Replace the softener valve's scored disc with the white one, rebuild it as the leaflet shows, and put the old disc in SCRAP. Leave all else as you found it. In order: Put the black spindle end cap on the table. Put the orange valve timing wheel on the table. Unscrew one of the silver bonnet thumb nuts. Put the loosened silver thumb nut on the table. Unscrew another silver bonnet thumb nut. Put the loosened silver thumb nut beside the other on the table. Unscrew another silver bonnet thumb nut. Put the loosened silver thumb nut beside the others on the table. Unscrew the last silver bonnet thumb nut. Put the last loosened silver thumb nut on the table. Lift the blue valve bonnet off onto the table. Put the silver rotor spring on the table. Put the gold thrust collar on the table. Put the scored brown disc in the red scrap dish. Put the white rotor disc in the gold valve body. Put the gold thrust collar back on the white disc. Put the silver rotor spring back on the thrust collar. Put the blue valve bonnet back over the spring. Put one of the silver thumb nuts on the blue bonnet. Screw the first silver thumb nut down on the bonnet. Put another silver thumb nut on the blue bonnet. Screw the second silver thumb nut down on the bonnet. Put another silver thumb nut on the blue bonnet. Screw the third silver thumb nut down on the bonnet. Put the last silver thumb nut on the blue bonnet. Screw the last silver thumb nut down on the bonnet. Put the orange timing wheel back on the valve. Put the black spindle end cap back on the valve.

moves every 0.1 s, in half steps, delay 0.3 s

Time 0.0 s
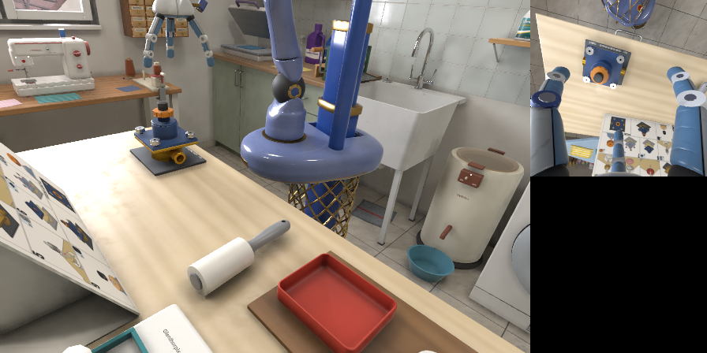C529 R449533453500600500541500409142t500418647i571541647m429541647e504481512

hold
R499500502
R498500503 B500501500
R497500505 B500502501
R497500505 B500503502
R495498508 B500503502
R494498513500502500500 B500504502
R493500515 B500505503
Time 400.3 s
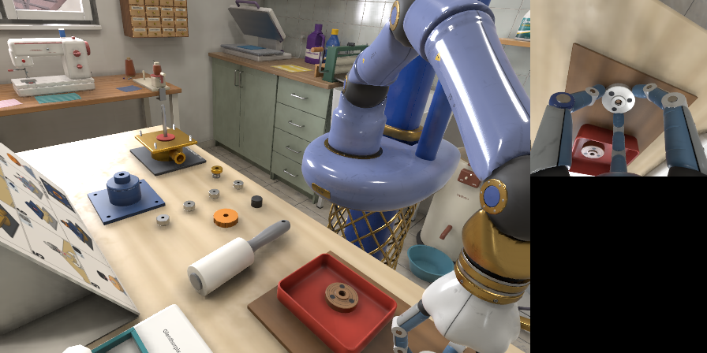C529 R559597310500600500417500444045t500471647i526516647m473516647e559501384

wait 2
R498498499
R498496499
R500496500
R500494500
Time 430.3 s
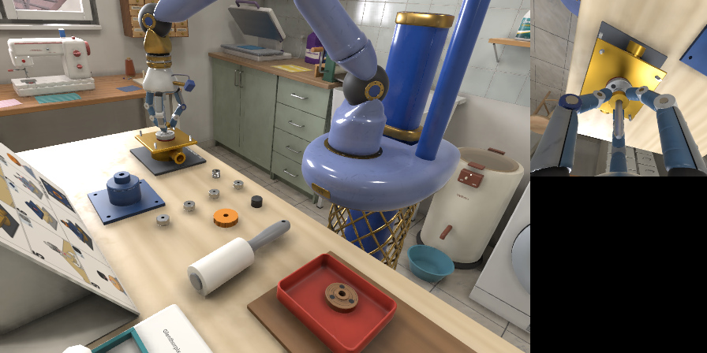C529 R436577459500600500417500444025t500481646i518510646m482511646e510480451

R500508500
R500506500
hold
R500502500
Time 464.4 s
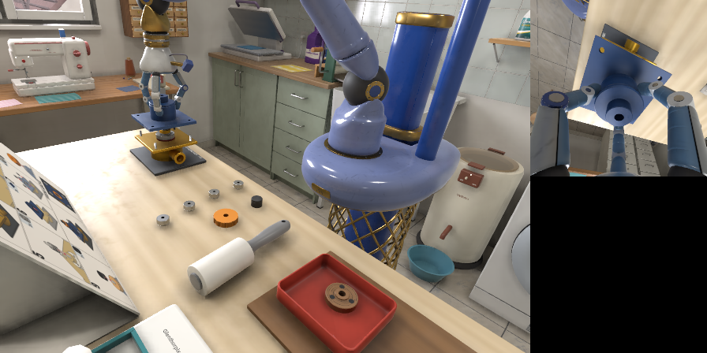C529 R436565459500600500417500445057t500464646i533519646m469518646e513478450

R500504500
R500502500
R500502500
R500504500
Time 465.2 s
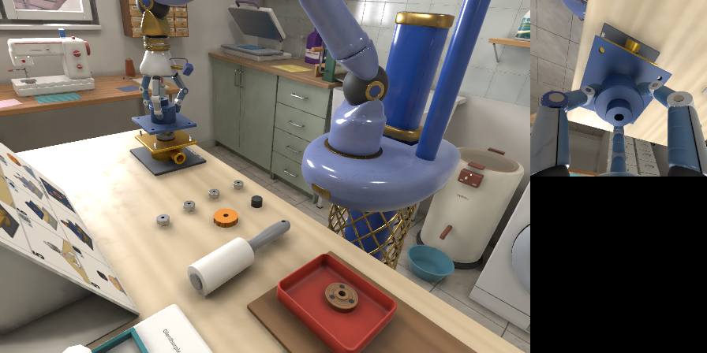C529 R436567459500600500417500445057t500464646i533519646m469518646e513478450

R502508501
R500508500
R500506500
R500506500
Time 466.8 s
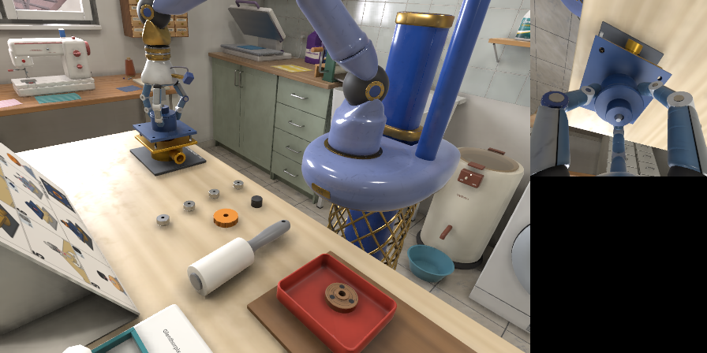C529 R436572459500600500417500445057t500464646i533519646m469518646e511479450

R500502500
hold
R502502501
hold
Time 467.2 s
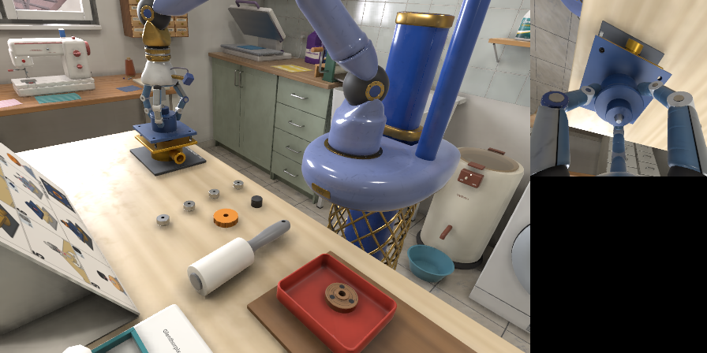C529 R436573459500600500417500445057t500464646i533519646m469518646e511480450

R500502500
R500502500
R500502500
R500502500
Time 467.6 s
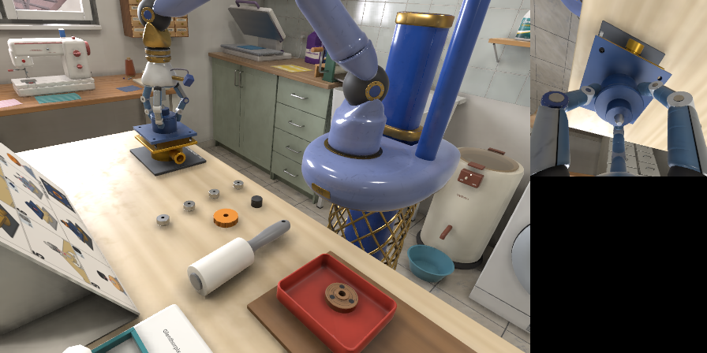C529 R436574460500600500417500445057t500464646i533519646m469518646e511480450

R500504500
R500504500
R500502500
R500502500
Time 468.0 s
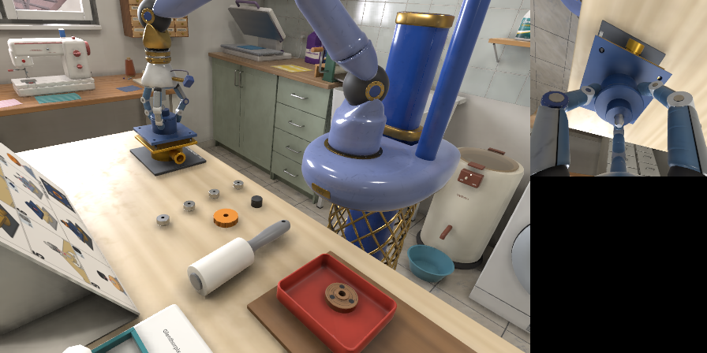C529 R436574459500600500417500445057t500464646i533519646m469518646e510480450

R500504500
R500504500
R500502500
R500502500
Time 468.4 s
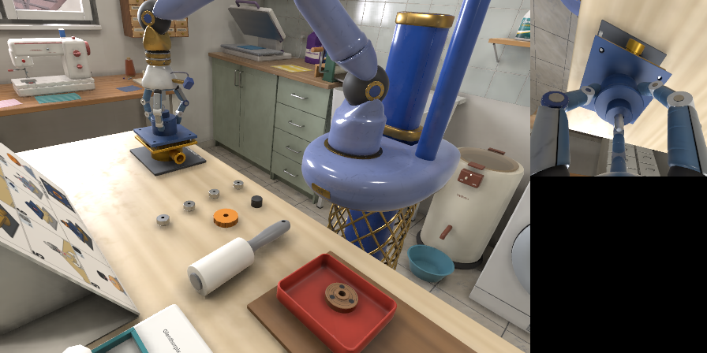C529 R436576459500600500417500445057t500464646i533519646m469518646e510480450

R500502500
R500502500
hold
R500502500
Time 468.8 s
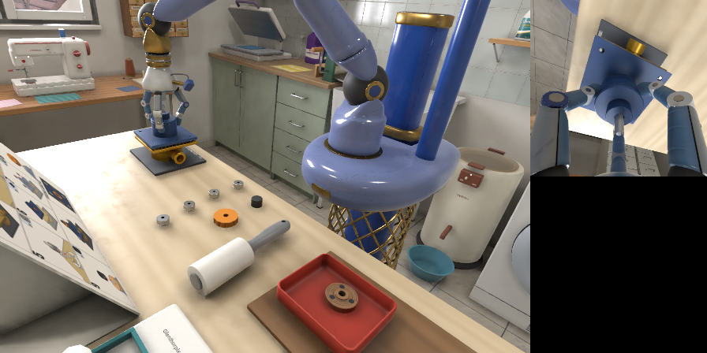C529 R436577459500600500417500445057t500464646i533519646m469518646e510481450

hold
R500502500
Rt501526490i464482483m532483484
R500500500
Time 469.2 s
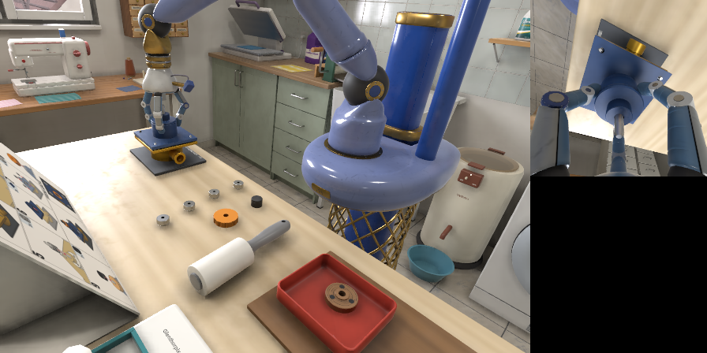C529 R436577459500600500417500445057t500464646i533519646m469518646e510481450

R500502500
hold
hold
Rt501519494i473485490m525487490
Rt500507499i490495498m509495498
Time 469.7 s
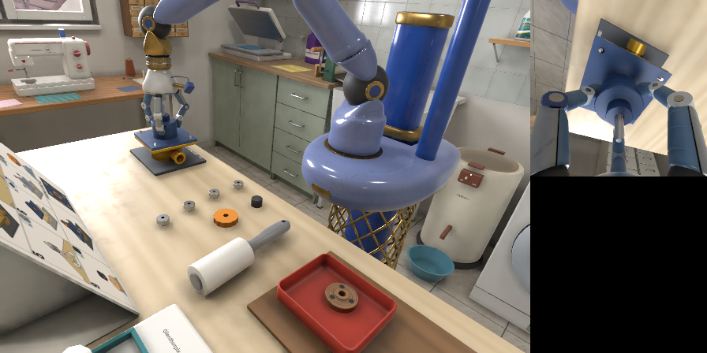C529 R436578459500600500417500445061t500462646i535520647m467519646e509481450

Rt500499500i500500501m499500500
R500502500t500499500i501501500m499501500
Rt500499500i501501500m499501500
Rt500498500i501501500m499501500
Rt500494500i504502500m495503500
Rt500492500i506503500m493504500
Rt500494500i504502500
Rm497502500
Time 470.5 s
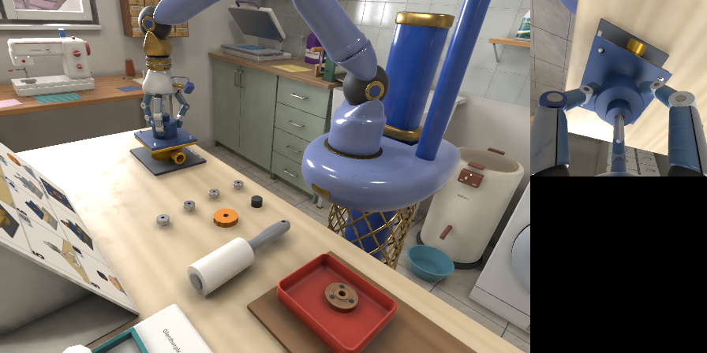C529 R436578459500600500417500445065t500460646i536521647m466520646e509481450

hold
hold
R500494500
R500488500
R500478500
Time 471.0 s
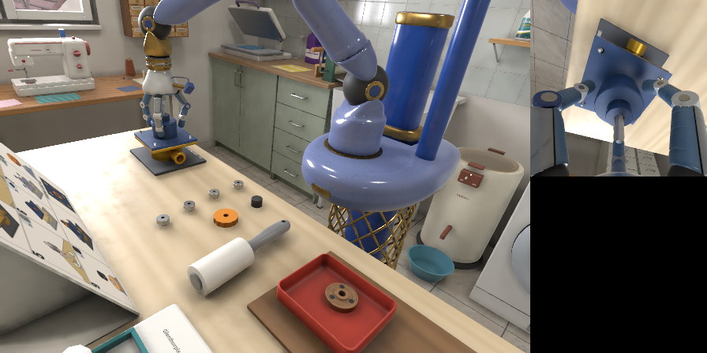C529 R436578459500600500417500445076t500454646i540523647m460523646e509481450

R500468500
R500456500
R502446501
R499434502
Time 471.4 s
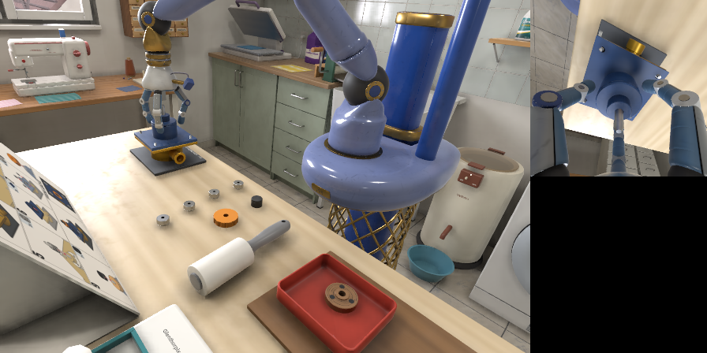C529 R436574459500600500417500445076t500454646i540523647m460523646e511480450

R500428496
R505440473
R511458448
R517486428499496497500
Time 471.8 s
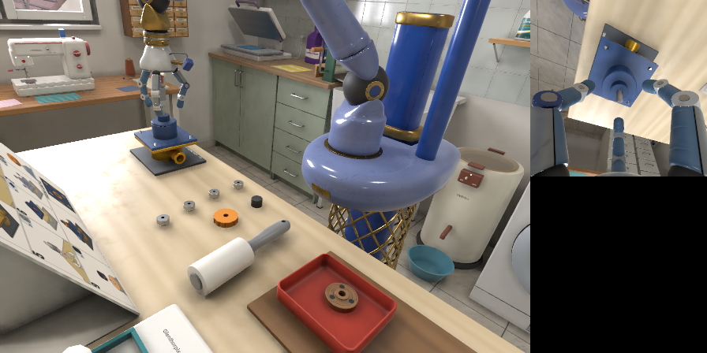C529 R436560459500600500417500445076t500454646i540523647m460523646e515477451

R522506417499492497500
R522514412500492500500
R522514412500492500500
R522514412500490500500
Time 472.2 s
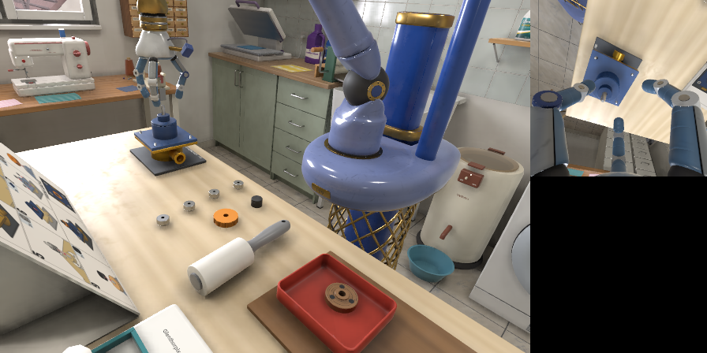C529 R439556445501600500418501442076t500454646i540523647m460523646e518474446

R521516414500490500500
R521516414498492499500
R522520412498492499500
R521524414500492500500
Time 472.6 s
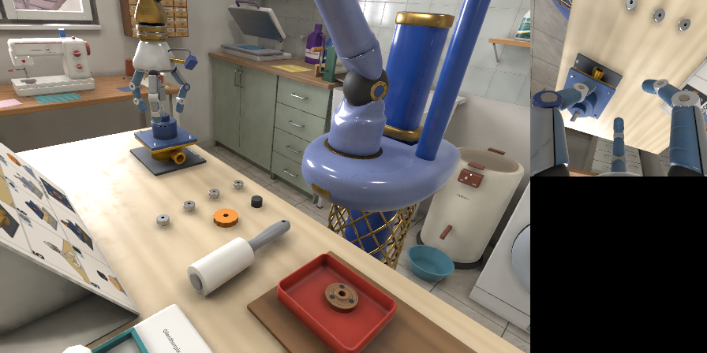C529 R444559426500600501422501437076t500454646i540523647m460523646e521474440

R520528416500490500500
R518532419500490500500
R518538424497492501500
R518546426497492501500
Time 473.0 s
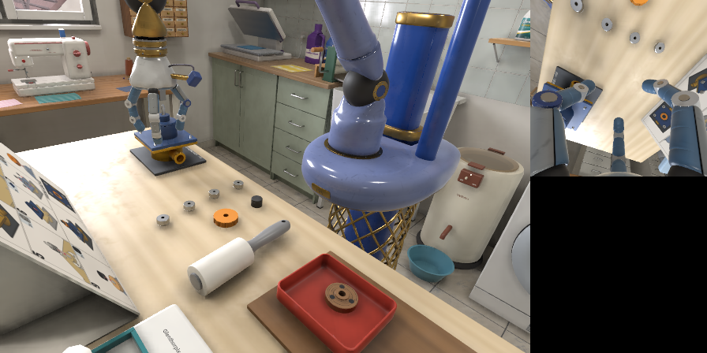C529 R448564408501600501426501432076t500454646i540523647m460523646e521476433

R517552428500492500500
R515554436500492500500
R513556446499492502500
R509554463
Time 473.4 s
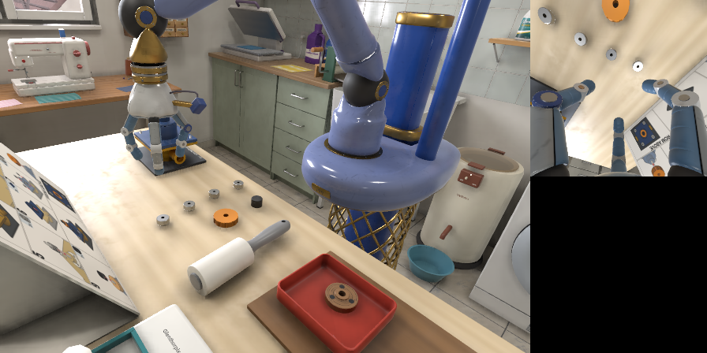C529 R452574392501600501431501428076t500454646i540523647m460523646e519481425

R507552478
R504546490
R501536498
R500524500
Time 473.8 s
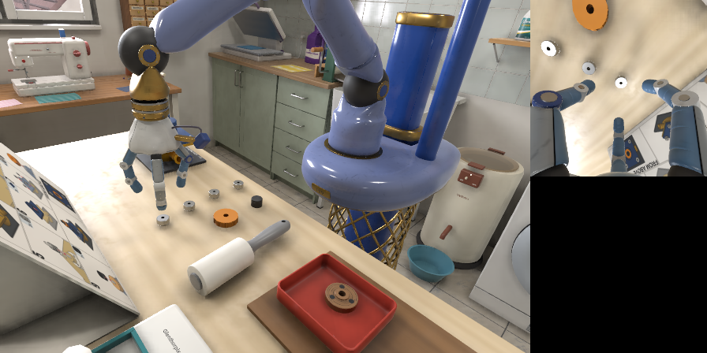C529 R454587383500600501433501425076t500454646i540523647m460523646e516486420

R499514502
hold
hold
hold
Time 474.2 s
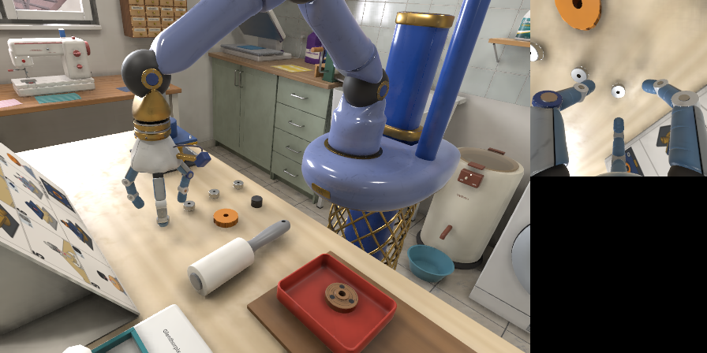C529 R454592383500600500433500425076t500454646i540523647m460523646e515488418

R500500500
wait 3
R500504500t500505500i495497500m505497500
R500508500t500511500i490494500m510494500
R500514500t500512500i489494500m510494500
R500518500t500511500i489494500m510494500
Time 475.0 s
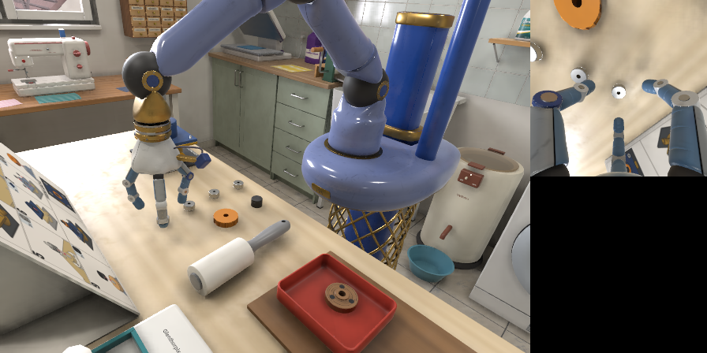C529 R454592383500600500433500425076t500454646i540523647m460523646e515488418

R500520500t500511500i490494500m510494500
R500520500t500506499i491495497m509495498
R500514500t500501500i498499499m501499500
R500510500t500500501i499499500m501500500
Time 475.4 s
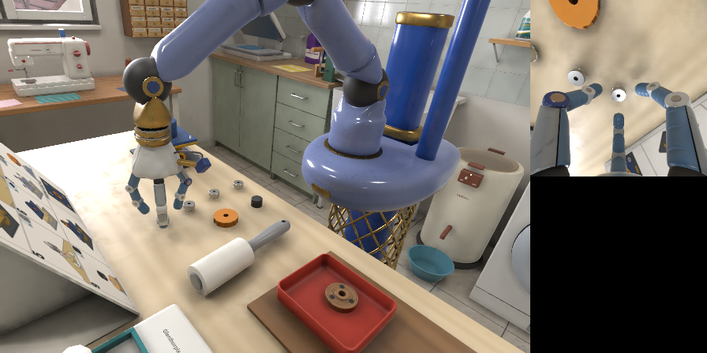C529 R454595383500600500433500425049t500468646i528516647m472517647e514490418

Rt500510497i488493495m512493495
Rt500501501i500500501m501499501
Rt500505498i495497498m505497498
Rt500497502i506503503m495503503
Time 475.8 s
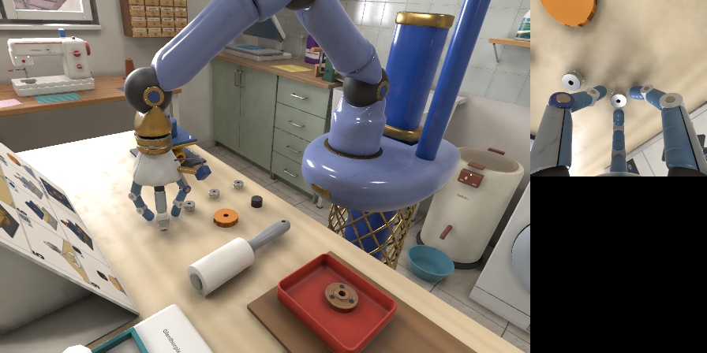C529 R454598383500600500433500425038t500472646i523513646m477514646e513491417

R500500500
hold
Rt500499500
hold
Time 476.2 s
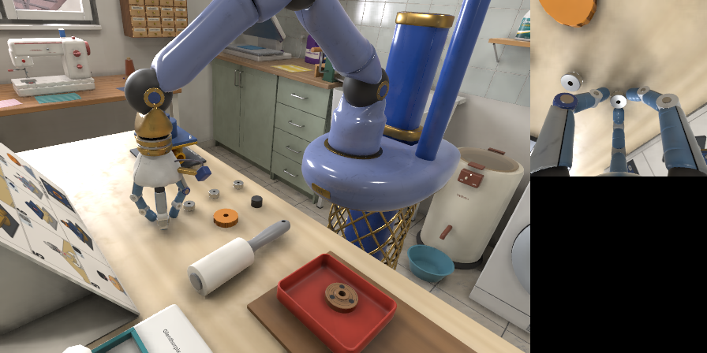C529 R454598383500600500433500425030t500476646i520511645m480511646e513491417

hold
R500500500
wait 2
Rt500505500i496498500m505497500
hold
Rt500505500i495498500m505497500
Rt500505500i495497500m505497500
Rt500505500i496497500m505497500
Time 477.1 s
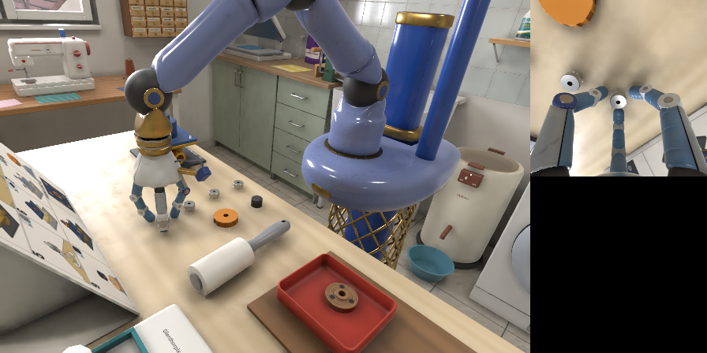C529 R454598383500600500433500425031t500477647i521512647m480512647e513491417

Rt500501500i495497500m503498500
Rt500502499i497498499m504498498
Rt500507497i492495496m509494495
Rt500512495i487493493m514491492
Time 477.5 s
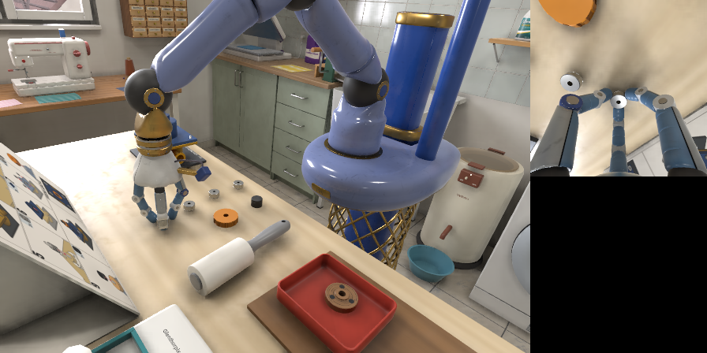C529 R454598383500600500433500425022t500481647i516509647m484509648e513491417

Rt500509496i489494494m511493494
hold
R500498500
R500492500
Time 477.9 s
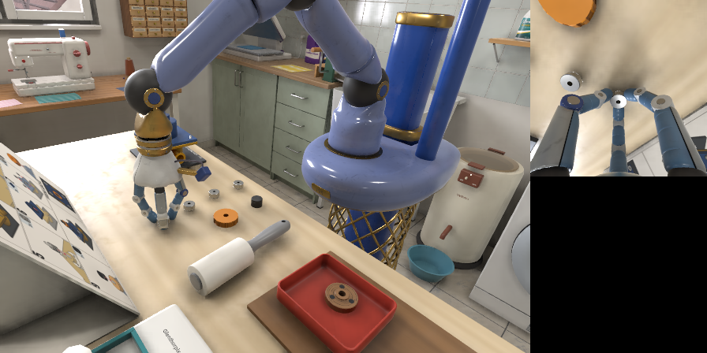C529 R454599383500600500433500425019t500482647i515509647m485508647e513491417

R500484500
R502474501
R500460500
R499450502
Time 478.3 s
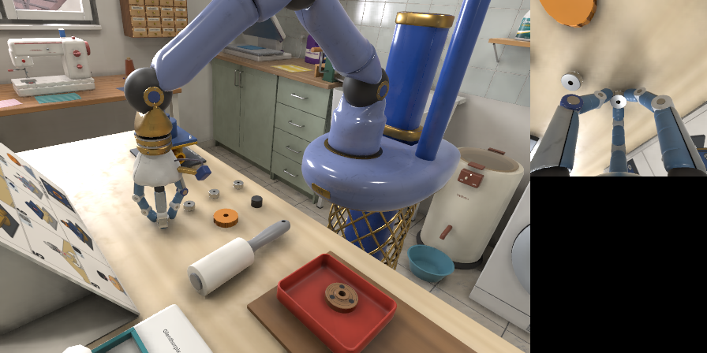C529 R454597383500600500433500425019t500482647i515509647m485508647e513490417

R496442510
R493434519
R488436535
R483446549501502498500t500509496i490493494m512494494
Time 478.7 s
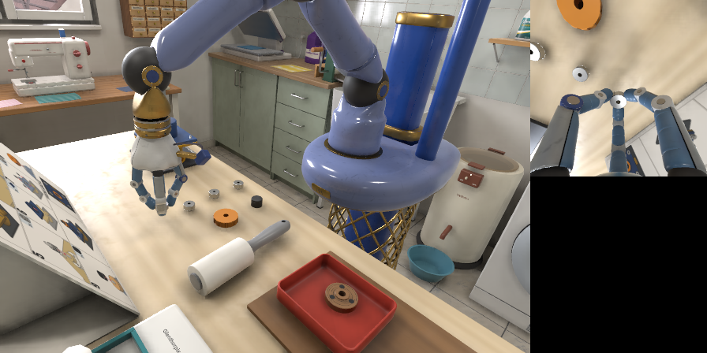C529 R454587383500600500433500425019t500482647i515509647m485508647e516486420

R479456560i491493494m511494494
R478460564
R478464569500502500500i491493495
R478464569
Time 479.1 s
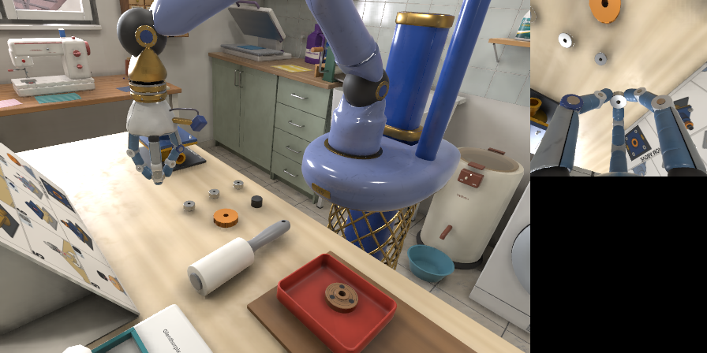C529 R450575393500600500433500426019t500482646i515509646m485509647e518481426

R477468570501502498500
R477472570
R476478572500502500500
R475482574
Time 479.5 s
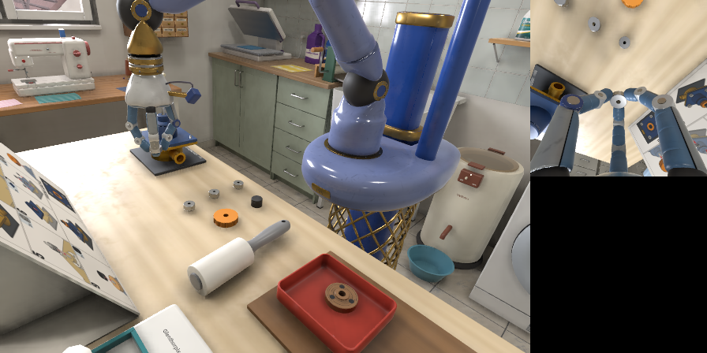C529 R446567408500600500432500427019t500482646i516508646m486509646e518478433

R474486576
R475492574i490494495m509493495
R475498574501502498500
R476502572
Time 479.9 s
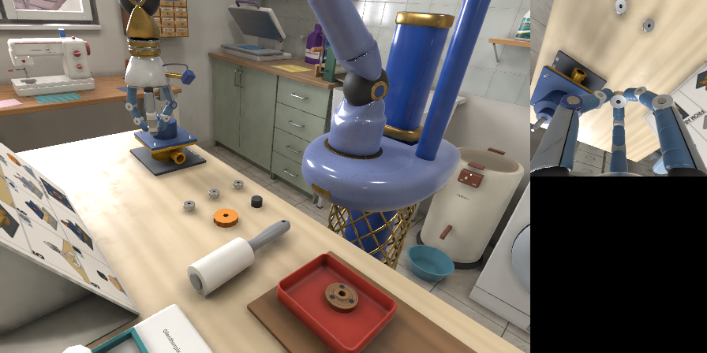C529 R440563424500600500431500427019t500482646i516508646m486509646e516477440

R480516561502500501500
R486532541
R492540523
R496540510
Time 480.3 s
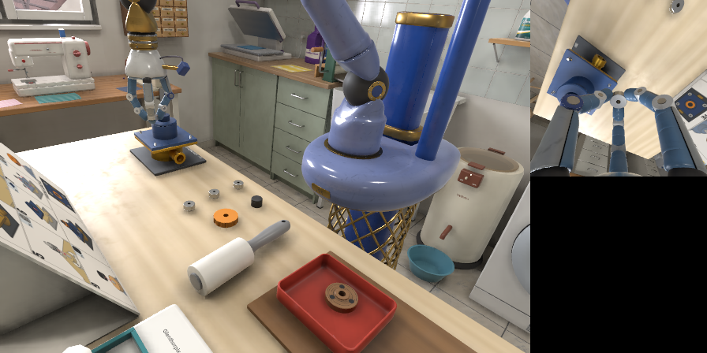C529 R435565439501600500431501428019t500482646i516509646m486508646e513479445

R499530502
R500518500e495504492
R500510500e498502492
hold
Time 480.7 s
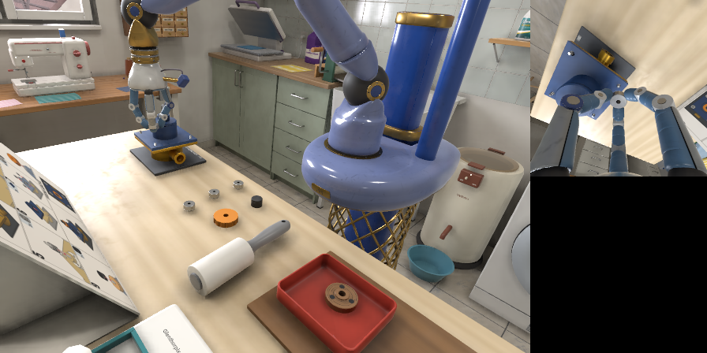C529 R434573442501600500431501428019t500482646i516509646m486508646e510481446

hold
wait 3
R500500500
R502502501
R502506501
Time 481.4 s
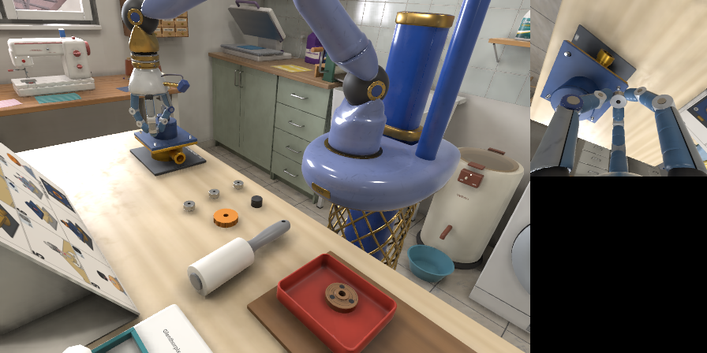C529 R434574442500600501431501428019t500482646i516509646m486508646e510481445

R500508500
R500510500
R500510500
R500510500
R500510500
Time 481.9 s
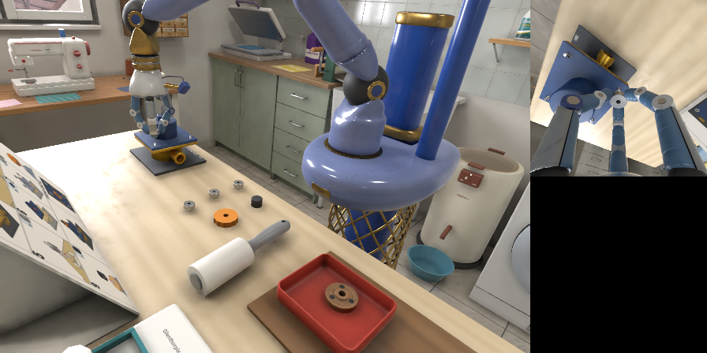C529 R434575442501600501431501428019t500482646i516509646m486508646e509482445

R500508500
R500506500
R500506500
hold
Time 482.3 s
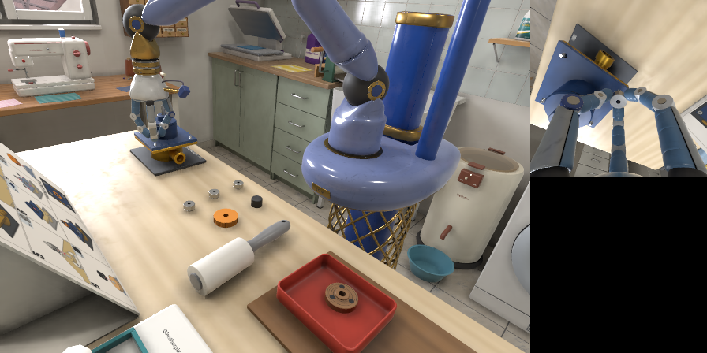C529 R434578442501600501431501428019t500482646i516509646m486508646e509483444

R500502500
R500502500
R500504500i490493495m509494496
hold
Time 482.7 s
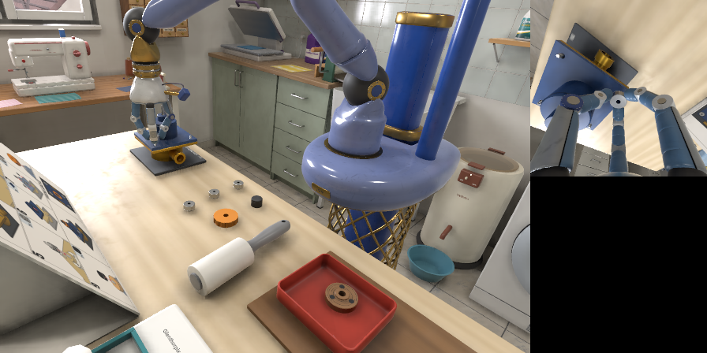C529 R434579442500600501431501428019t500482646i516509646m486508646e508483444

R503502499
R503502499
R500502500
R500502500
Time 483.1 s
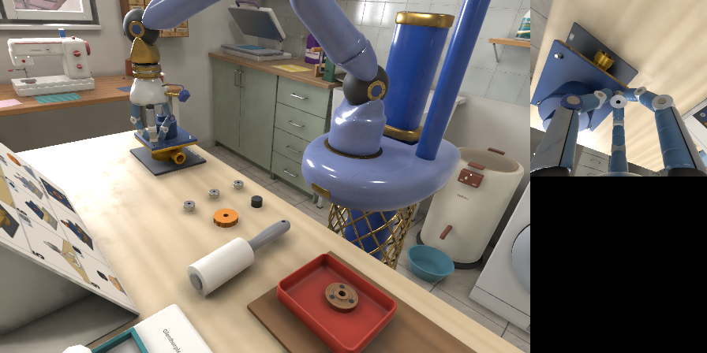C529 R434580442500600501431501428019t500482646i516509646m485508647e508483444

R500504500
hold
R500502500
R500502500
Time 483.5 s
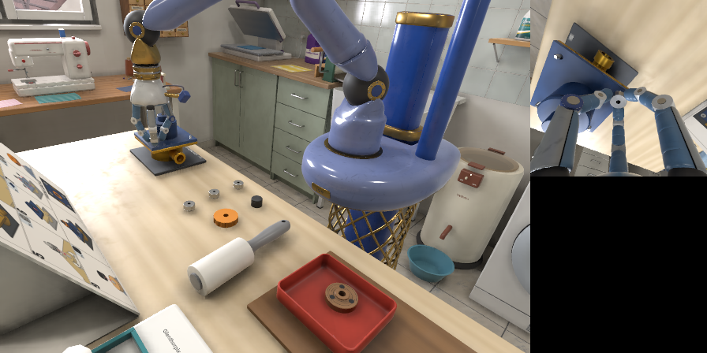C529 R434580442501600501431501428019t500482646i516509646m485508647e508483444

hold
R500498500i491493495m510494495
hold
hold
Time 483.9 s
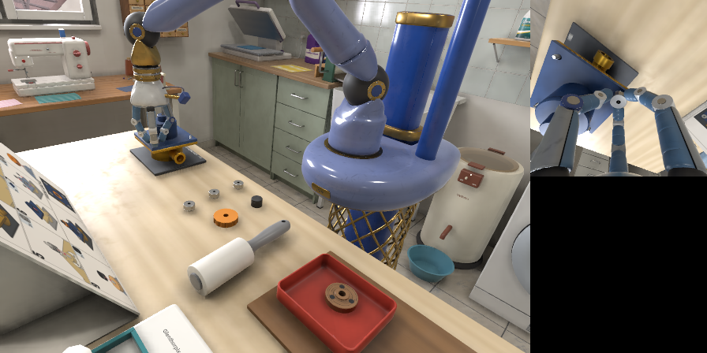C529 R434581442500600501431501428019t500482646i516509646m485508647e508483444

Rt500510496
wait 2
R502500501498544499500
R502500501498588499500
R500500500500606500500t500510495m510492494
R501500498500600500500t500511495i488492494m511490494
R501500498500564500500t500512494i486492493m512490493
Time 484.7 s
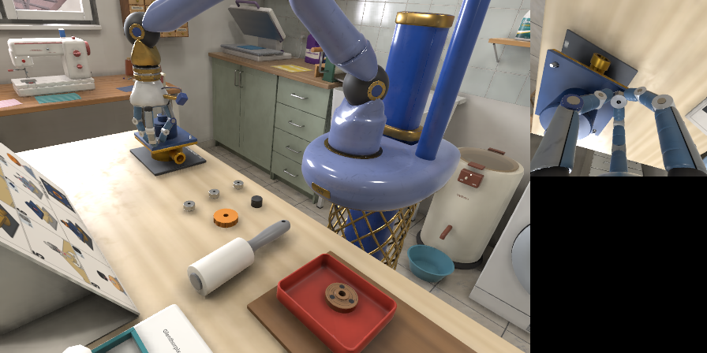C529 R434581442501600500412501453019t500482646i516508646m486510647e508484443

Rt500513494i485492492m513489492
R500500500500504500500
hold
Rt500509496i491494496m509492495
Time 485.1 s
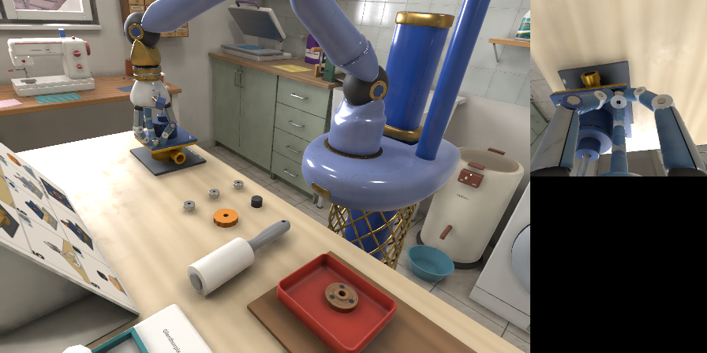C529 R434581442501600500400501499019t500482646i516508646m486509647e508484439

hold
Ri491494495
Ri490494495
Rt500507497i492495496m507494496
Rt500502499i498498499m502498499
Rt500499500i501500500m499500500
Rt500499500i501501500m499501500
Rt500498500i502501500m499501500
Rt500498500i502501500m498501500
Rt500496500i504502500m495503500
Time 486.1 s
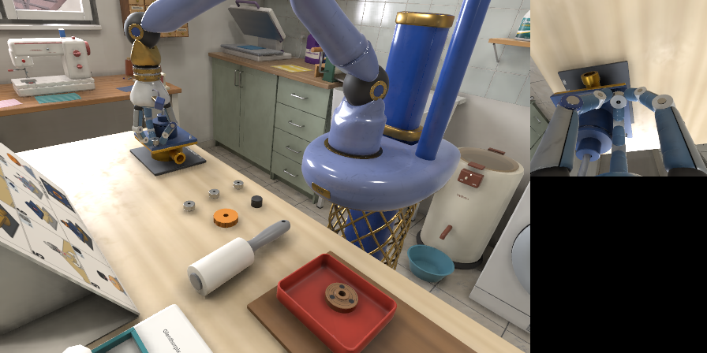C529 R434581442501600499400501499023t500480647i517510647m484510647e508484439

Rt500497500i503502500m496502499
hold
hold
R500500500500492500500
R500500500500454500500
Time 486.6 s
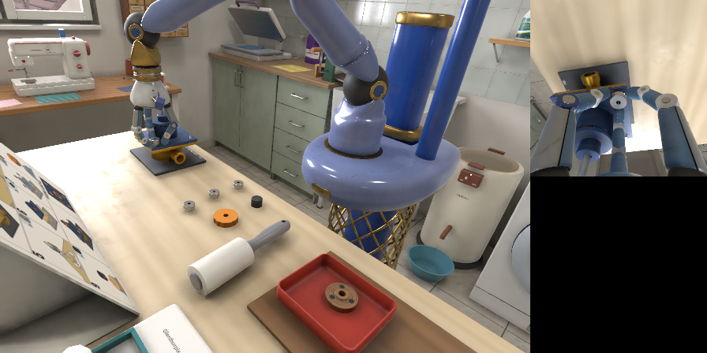C529 R434581442501600499400501499031t500476647i520511647m480512647e508484439

R500498500500412500500
R500498500500392500500
R500498500500396500500
R500498500500434500500
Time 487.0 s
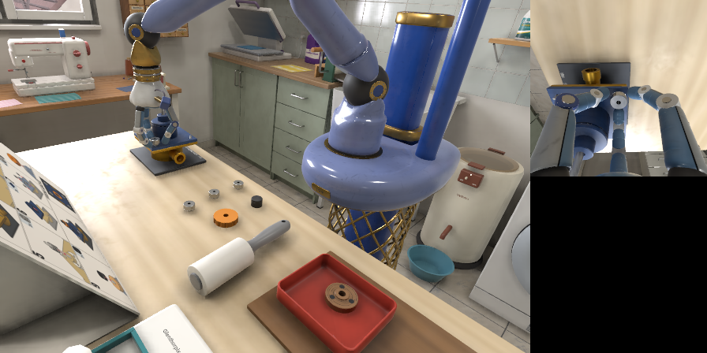C529 R434581442501600500406501467032t500476647i521512647m479512646e508484442

hold
hold
hold
Rt500505500i495498500m504498500
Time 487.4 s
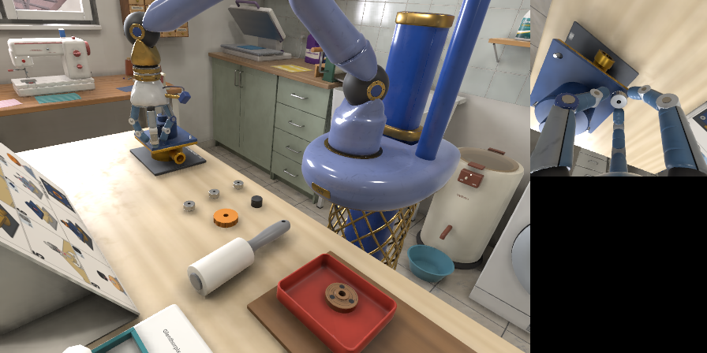C529 R434581442501600500433501425032t500476647i521512647m479512646e508483445

hold
Rt500505500i495498500m504498500
Rt500505500i495497500m504497500
Rt500503500i500499500m504497500
Rt500500499m504497500
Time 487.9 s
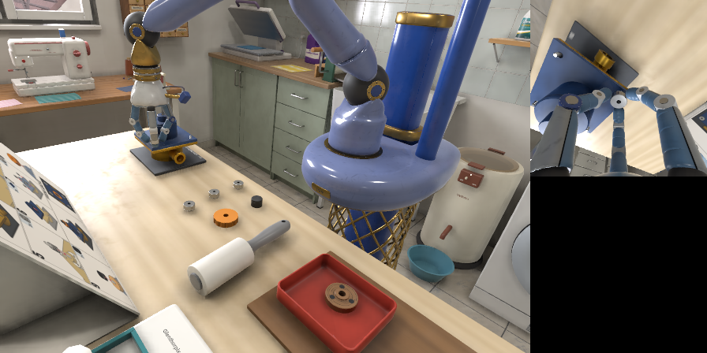C529 R434581442501600500433501426022t500481647i517510647m483510646e508483445

R500502500500524500500t500505498i494496497m504497498
R500502500500568500500t500508496i488493494m508495495
R501502498500600500500t500510496i486493493m509495494
R501502498500610500500t500510496i486493493m510494494
R501500498500588500500t500511495i485492493m511493494
